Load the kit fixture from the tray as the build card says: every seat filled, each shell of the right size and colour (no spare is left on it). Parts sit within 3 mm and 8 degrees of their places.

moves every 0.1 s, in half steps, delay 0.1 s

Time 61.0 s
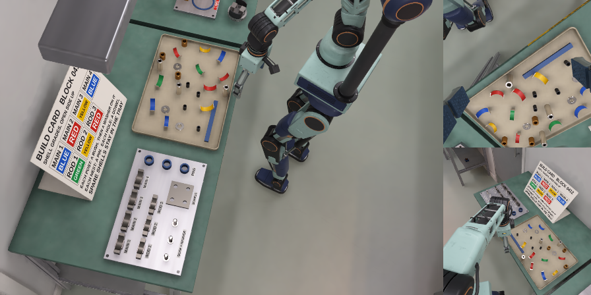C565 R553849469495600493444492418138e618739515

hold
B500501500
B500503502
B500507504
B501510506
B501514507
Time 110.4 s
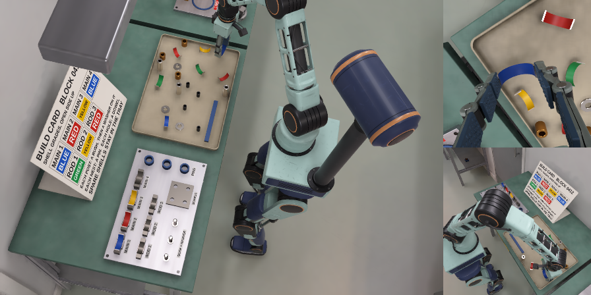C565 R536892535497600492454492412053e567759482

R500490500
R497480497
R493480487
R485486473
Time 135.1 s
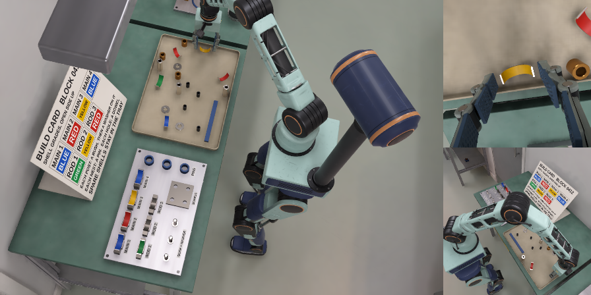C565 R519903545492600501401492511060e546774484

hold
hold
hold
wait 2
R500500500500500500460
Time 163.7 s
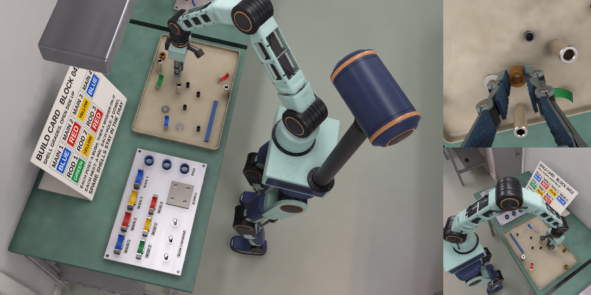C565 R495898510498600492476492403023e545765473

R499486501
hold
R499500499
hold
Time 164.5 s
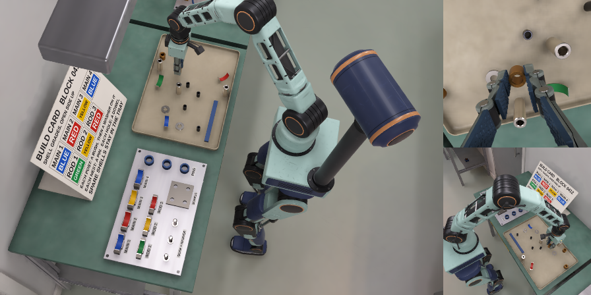C565 R495894510498600492476491403023e546764472

R500458492
R499456479
R498464455
R497480433500498500500
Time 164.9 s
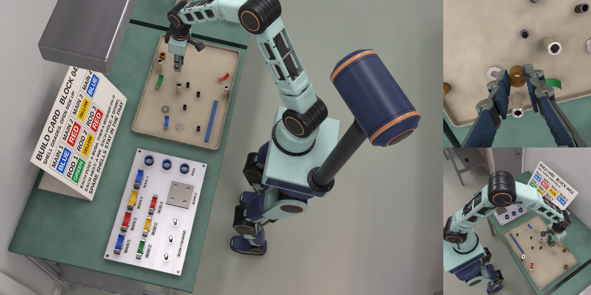C565 R495887508498600492476492403023e549760469

R497492414
R500498400499496499500
R502500395
R502502390499496499500
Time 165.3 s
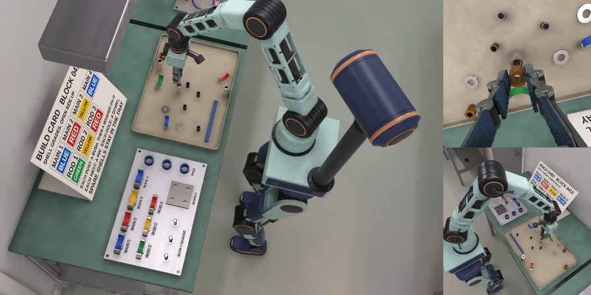C565 R494884491498600492478492403023e550754459

R500502385
R498502380499496499500
R496502381
R495500385
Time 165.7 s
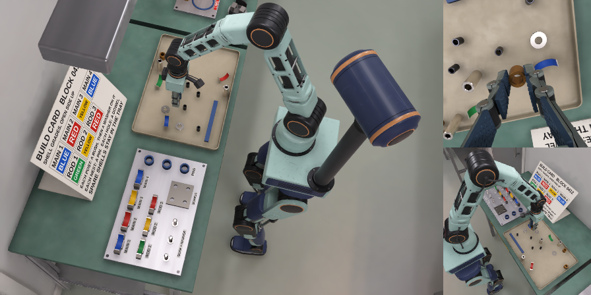C565 R494885466499600492480492402023e551749448

R496500390497496500500
R499500390
R500502388499496499500
R499502387
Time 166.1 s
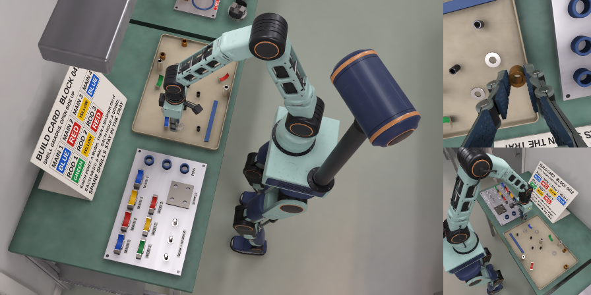C565 R493885442499600491482491402023e551748438

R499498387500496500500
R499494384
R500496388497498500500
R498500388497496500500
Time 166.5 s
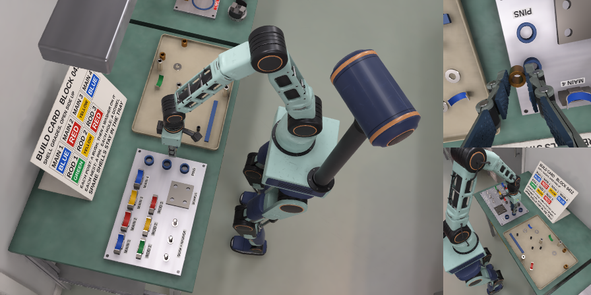C565 R493884417500600492485492401023e550747428

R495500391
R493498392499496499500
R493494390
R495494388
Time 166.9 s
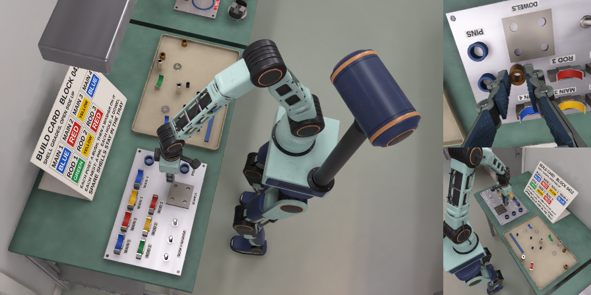C565 R492884393501600491487491401023e547750419

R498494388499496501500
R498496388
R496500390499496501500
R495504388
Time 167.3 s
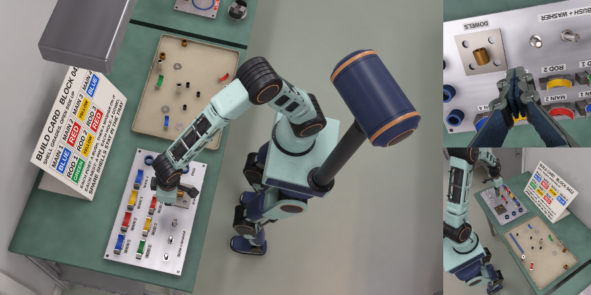C565 R491883369501600491489491401000e544754408

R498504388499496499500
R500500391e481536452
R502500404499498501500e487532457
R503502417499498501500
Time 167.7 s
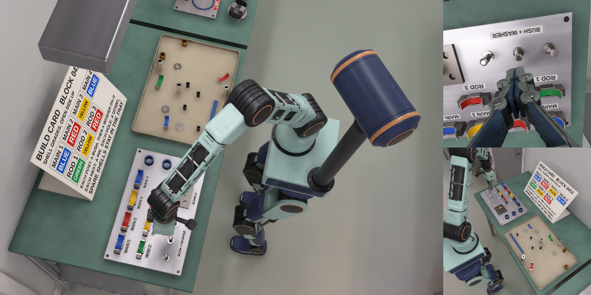C565 R491884345502600491492492401000e540761397

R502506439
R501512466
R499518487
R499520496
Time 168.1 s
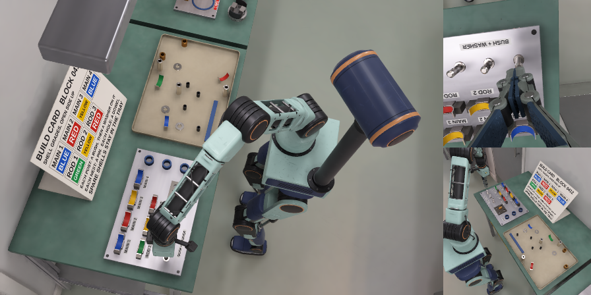C565 R491885332502600491493492401000e538767389

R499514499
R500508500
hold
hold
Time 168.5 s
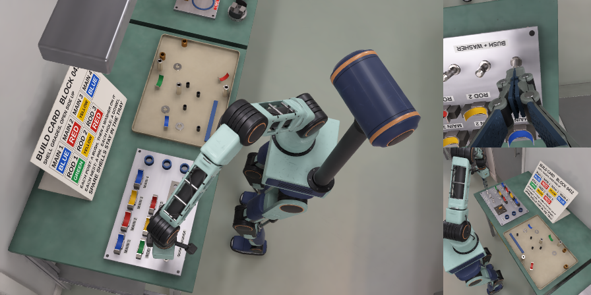C565 R491888331502600491493491401000e537768388

hold
R500490500500500500537
R501482504
R503484514499500496500
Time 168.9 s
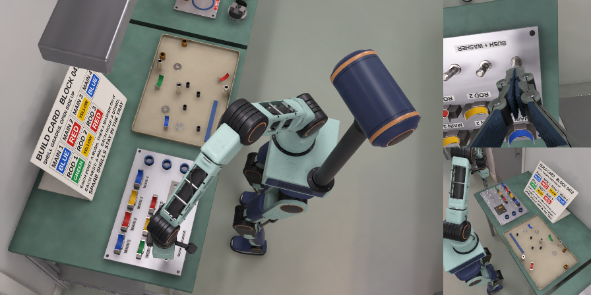C565 R491887331501600491493491401003e537768389

R504490530497500489500
R506496555497502480500
R509500578498504475500
R508500595496504467500
